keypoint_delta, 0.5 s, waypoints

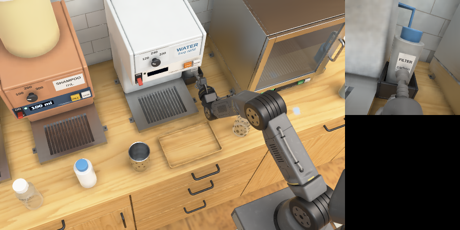R 146 1237 943, -37 0 93, 82 -47 33, 40. Base. Camera 1319, 3 86 51, 100 -4 0

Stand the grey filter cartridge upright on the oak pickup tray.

R495499510533482514468519487 B500500500
